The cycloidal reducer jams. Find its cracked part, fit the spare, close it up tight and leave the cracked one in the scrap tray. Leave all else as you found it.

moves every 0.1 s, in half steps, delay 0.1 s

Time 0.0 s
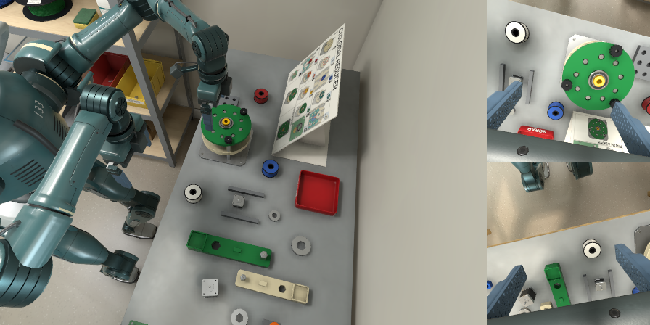C559 R442659339500600500523500597110e420616269 L487659381501600499523500597110e442616441

hold
B502502501
B506506505
B511511511
B517517516
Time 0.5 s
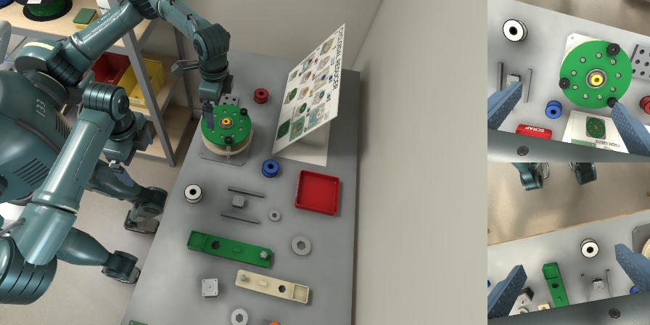C559 R444659341500600500522499598110e421616270 L488659383501600500522500598110e443616442

B522522520
B526527524
B530531527
B532533530
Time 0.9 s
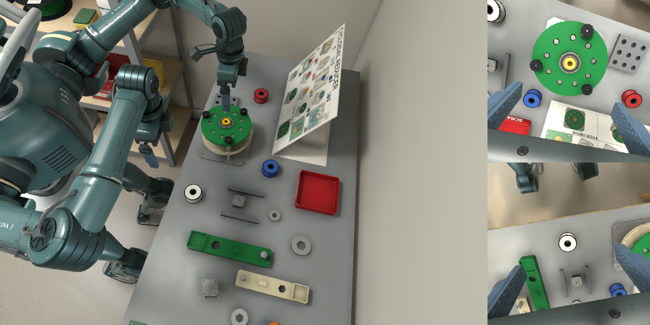C559 R457659355500600500515499599110e437616281 L498659400501600500515500599110e448616455

B534535531
B535536532
B534536532
B533535532
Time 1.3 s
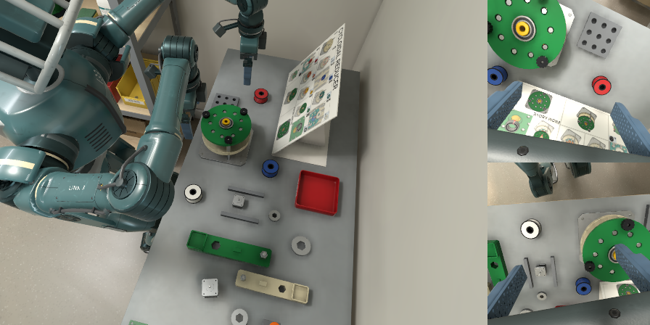C559 R474659378500600500506500600110e462616302 L512659427501600499505501600110e456616475

B531532530
B529529527
B526526523
B521522519
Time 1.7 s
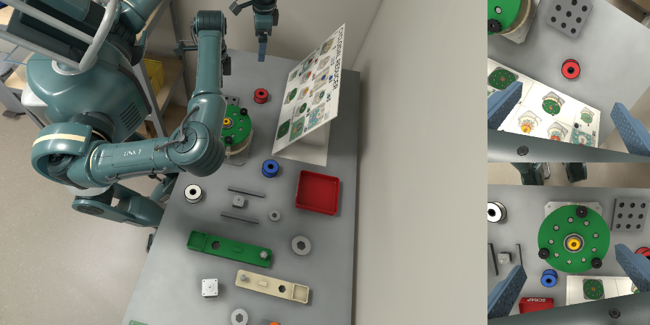C559 R488659399500600500497500600110e483616323 L521659451501600499496501600110e461616495

B516517515
B511511511
B506505506
hold
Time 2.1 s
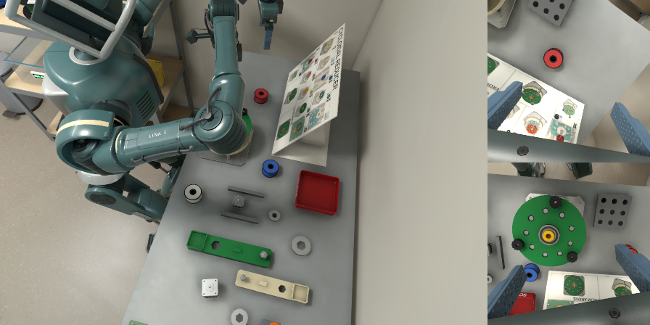C559 R494659410500600500493500600110e493616335 L524659463501600499492501600110e463616506

hold
hold
hold
R503500496500502500500 L500502498500502500500
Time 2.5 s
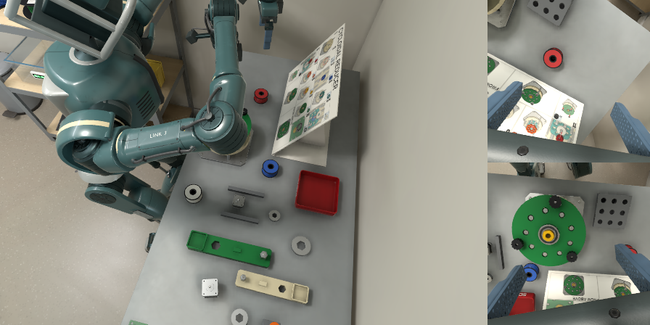C559 R494659410500600500492500600110e494616336 L524659463501600500492501600110e463616507

R512500470500516500500 L497504485500516500500
R524500444500530500500 L491508472500530500500
R528500430500536500500 L490512467500538500500
R528500430500538500500 L490512467500538500500
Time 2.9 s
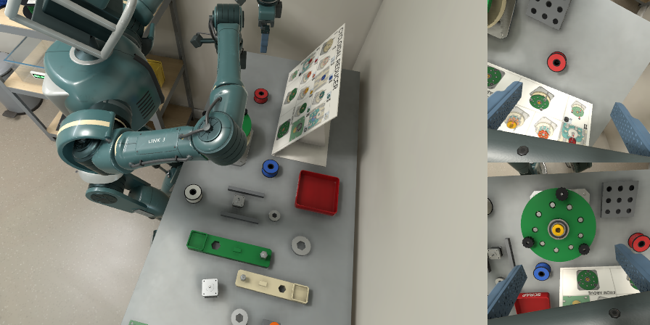C559 R497659402500600501508499600110e493617330 L523660459501600500508500600110e464617506

R528500432500538500500 L490512467500538500500
R528500432498538500500 L490512467500538500500
R528500430498538500500e479500445 L490512467500536502500e511498488
R528498432500538500500e476500446 L492510468500536502500
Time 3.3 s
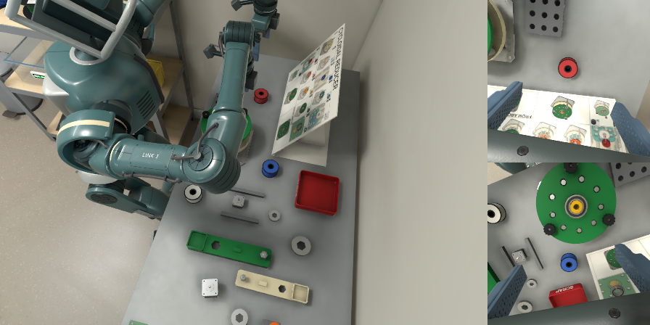C559 R504659386500600500537500593110e490618316 L521663452501600499537500593110e466618505

R528498432500536500500e476506448 L490510467500538500500
R528500432498536500500e477508453 L490512467500538500500
R528500432498538500500e477508454 L492512468500536500500
R528500432500538500500e475510454 L492512468500536500500
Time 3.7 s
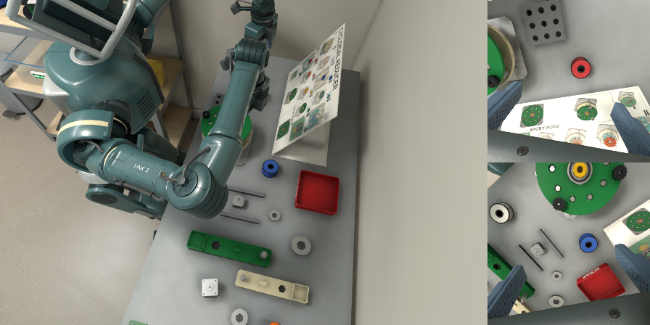C559 R510659371500600500562500579110e485619304 L519666445500600500562500579110e469618502

R528500430500536500500e474510458 L490512467500538500500
R528500432500536500500 L490510467500538500500
R528500432500538500500 L490510467500536500500
R528500432498538500500 L490512467500536500500
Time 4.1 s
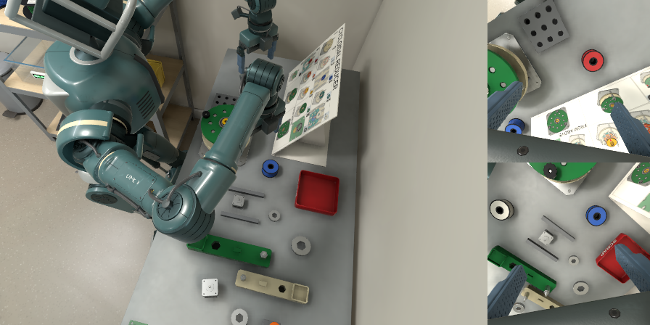C559 R516659356500600501582500558110e479622294 L517668437500600500582500558110e472619499

R528500432498538500500 L490512467500538500500
R530498433500536500500 L490512467500538502500
R530498431500536500500 L492512468500536502500
R528500432500538500500 L492510468500536500500
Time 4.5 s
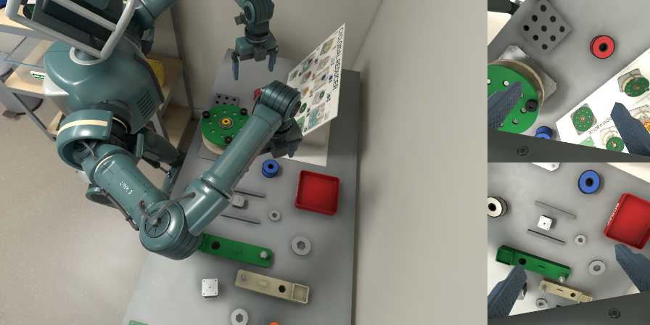C559 R522659340500600500595500532110e474624288 L514671430500600500595500532110e475621495

R528502432500538500500e481502482 L490510467500538500500e510500482
R525500436498534500500 L490512467500538500500e510500482
R516498460498520500500 L490512469500536500500e512504482
L490512467500536500500
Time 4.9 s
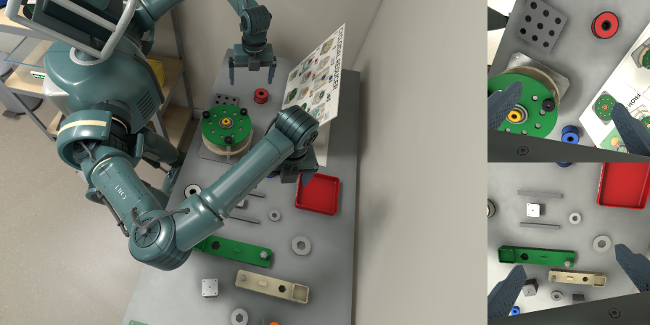C559 R528659326500600500600500506110e471626284 L512673423500600500600500503110e478622491

L492512468500538500500
L492512468498538500500
L490510467498536502500
L490510467500536500500
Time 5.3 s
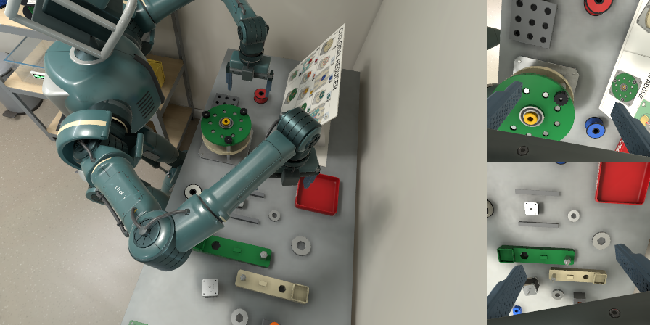C559 R528659326500600500600500505110e470626284 L510676416500600500597500475110e481624486

L490512467500538500500
L492512470500534500500e509502477
L495506483500520500500
R500500500
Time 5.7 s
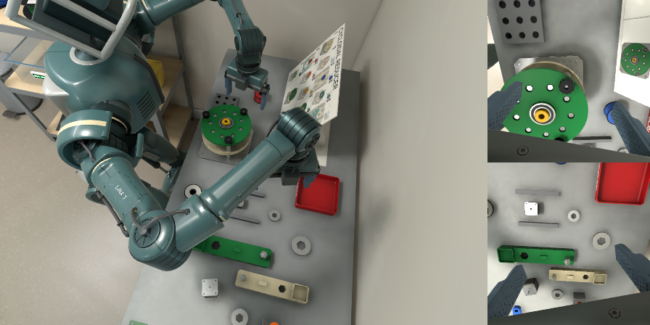C559 R528659326500600500600500505110e470626284 L508678409500600500587500450110e484625481

hold
L500500500500500500500
L500504500500500500460
L498522500500500500460
L496542499498500500460
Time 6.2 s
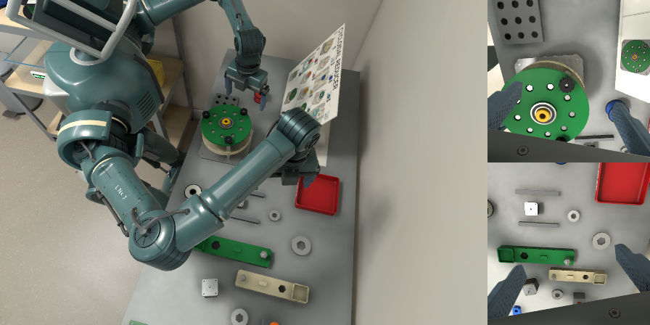C559 R528659326500600500600500505110e470626284 L508679409500600500586500449109e484625480

L496548499498500500460
L496544499500500500460
L498536500500500500460
L500528500500500500463
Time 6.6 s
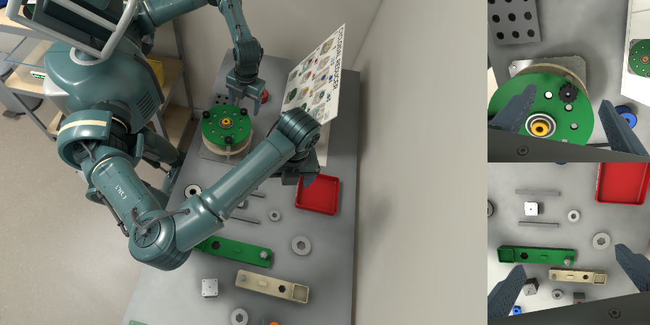C559 R528659326500600500600500505110e470626284 L507688409500600499586500449073e485630481

L500520500
L500512500
L500506500
hold
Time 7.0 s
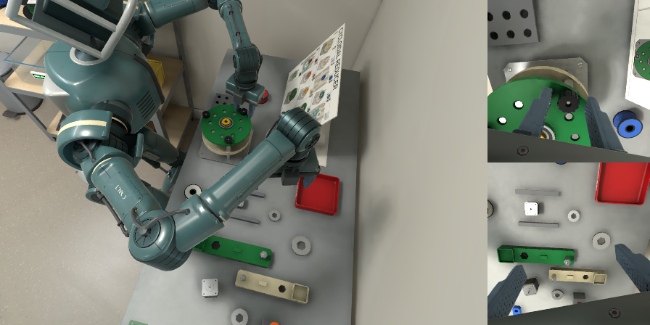C559 R528659326500600500600500505110e470626284 L507693408500600499586500449037e486633481

hold
hold
L500500500500500500479
hold
hold
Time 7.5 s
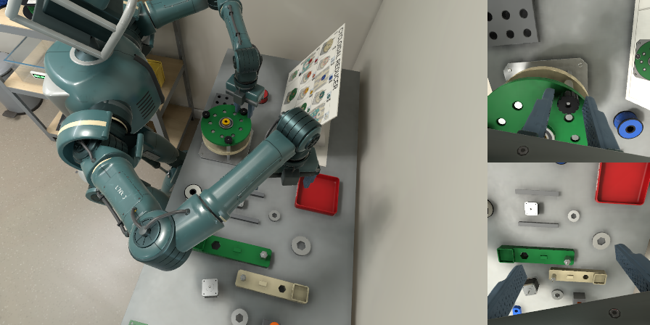C559 R528659326500600500600500505110e470626284 L507693408500600499586500449034e486633481

hold
hold
hold
L500500500500476500500e498490502
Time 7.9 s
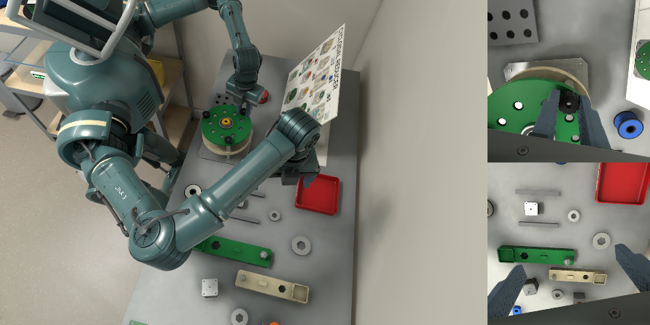C559 R528659326500600500600500505110e470626284 L507693409500600499586500449023e486633481

L500500500500432500500
L500498500500402500500
L500498500500394500500e496484501
L500498500500394500500
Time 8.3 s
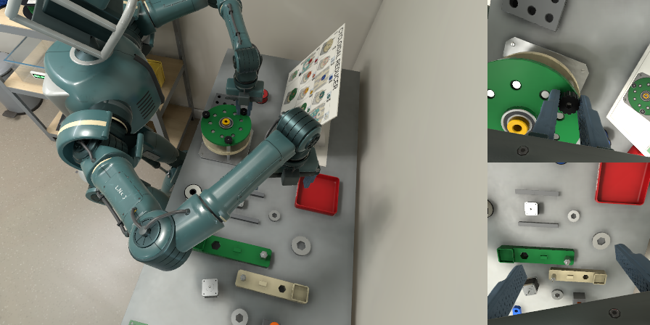C559 R528659326500600500600500505110e470626284 L507693409500600499600500501023e486631481

L500498500500394500500
L500498500500394500500e496482497
L500498500500394500500
L500498500500394500500
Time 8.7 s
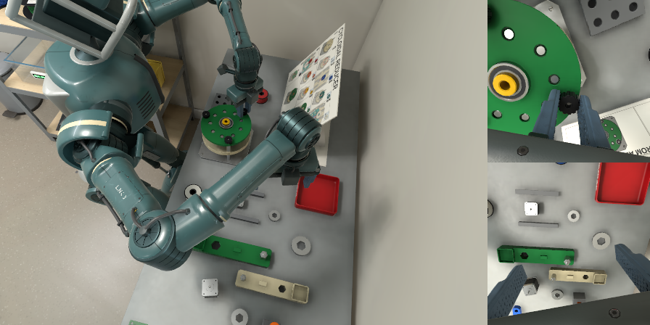C559 R528659326500600500600500505110e470626284 L507693409500600499568501573023e485628480

L500498500500396500500e497484495
L500498500500394500500
L500498500500394500490e495478495
L500498500500394500500
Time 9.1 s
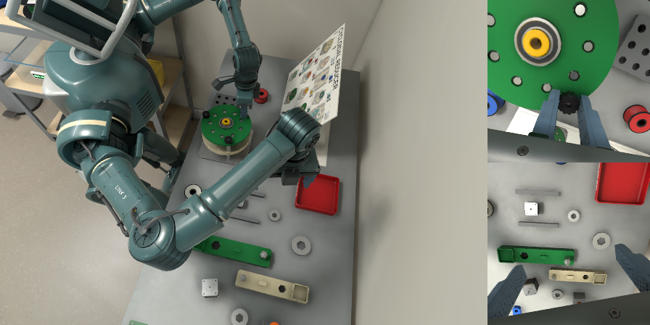C559 R528659326500600500600500505110e470626284 L507693409500600499493501600023e484624480

L500498500500394500500
L500498500500394500500e494478491
L500498500500394500500
L500498500500394500500
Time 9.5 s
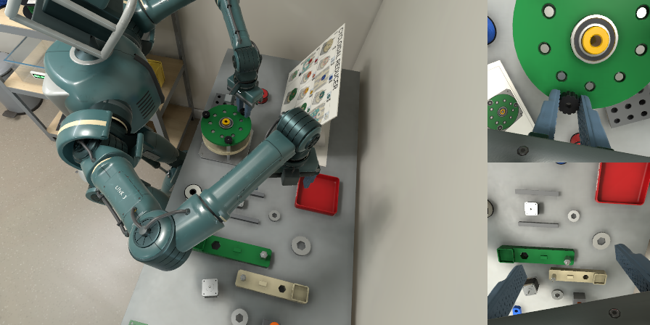C559 R528659326500600500600500505110e470626284 L507693409500600499423501564023e483620479

L500498500500394500500e492474488
L500498500500418500510
L500498500500462500507
hold
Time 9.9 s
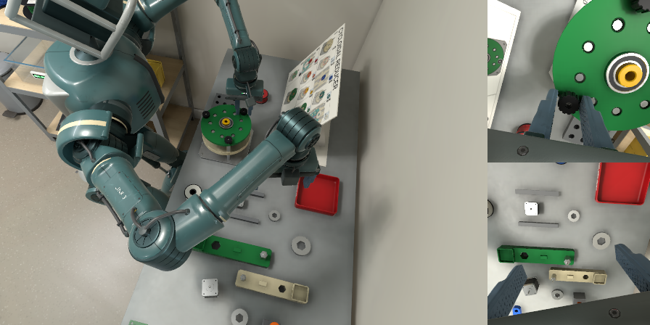C559 R528659326500600500600500505110e470626284 L507693409501600499400501503032e481615477

hold
L500500500500500502500
hold
hold
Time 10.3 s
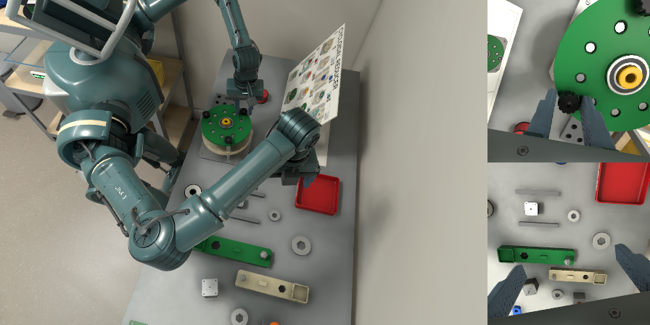C559 R528659326500600500600500505110e470626284 L507693409500600499400500501030e481615477

hold
L500500500500546498500
L500500500500592498500
L500500500500606500500e507520507
L500502500500608500500
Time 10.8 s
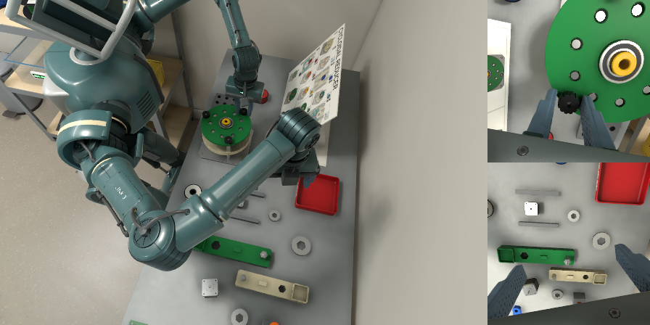C559 R528659326500600500600500505110e470626284 L507693409500600499406501535030e482618478

L500502500500608500500
L500500500500608500500e505518505
L500500500500608500500
L500500500500608500500
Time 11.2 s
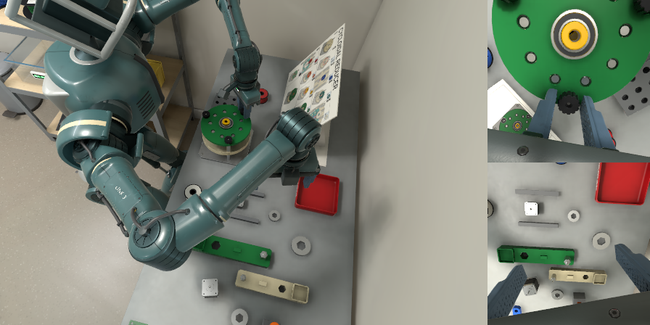C559 R528659326500600500600500505110e470626284 L507693409500600499463501593030e483622479

L500500500500606500500e504514503
L500500500500608500500
L500500500500608500500
L500500500500606500500e504514503
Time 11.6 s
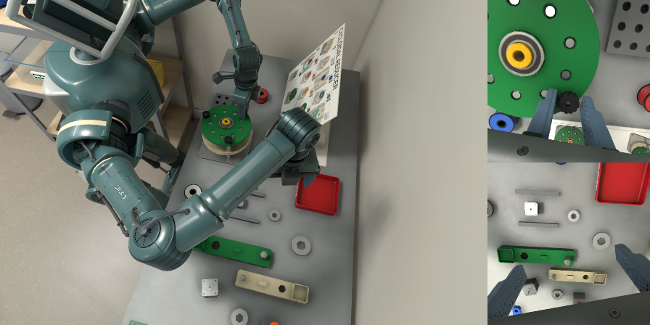C559 R528659326500600500600500505110e470626284 L507693409500600499543501590030e484626480

L500500500500608500500
L500500500500610498500
L500502500500608498500e502512502
L500500500500606500500
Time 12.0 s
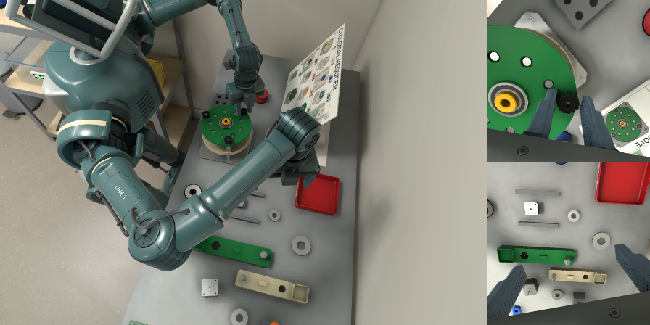C559 R528659326500600500600500505110e470625284 L507693409500600499596500529030e485630481

L500500500500608500500
L500500500500608500500e502510500
L500500500500606500500
L500500500500608500500
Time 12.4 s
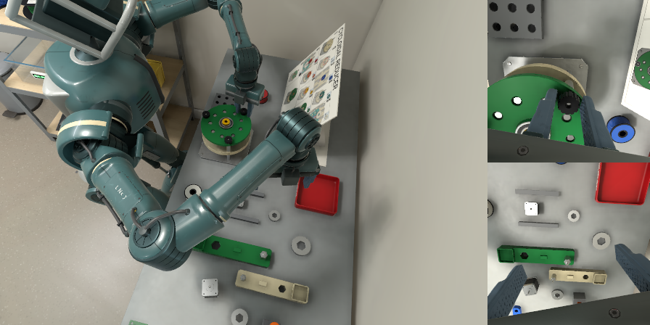C559 R528659326500600500600500505110e470626284 L507693409500600499587499450030e486633481

L500500500500608500500e502510500
L500500500500608500500
L500500500500608500500
L500502500500608500500e502508498
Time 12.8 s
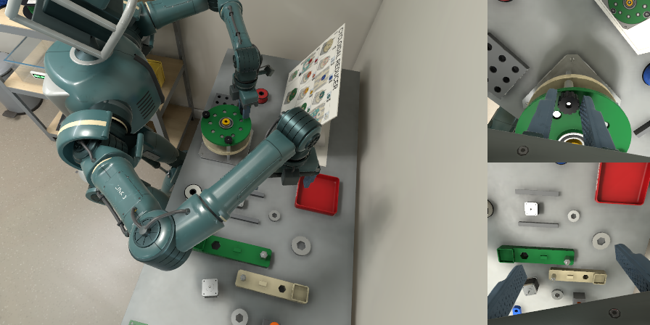C559 R528659326500600500600500505110e470626284 L507693409500600499522499402030e486635482

L500500500500608500500
L500500500500608500500
L500500500500608500500e500506502
L500500500500600500500
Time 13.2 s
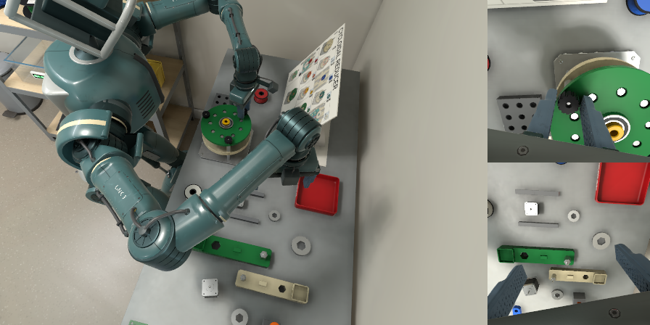C559 R528659326500600500600500505110e470625284 L507693409500600499443500418030e487638482

L500500500500560500500
L500500500500520500500
L500500500
hold
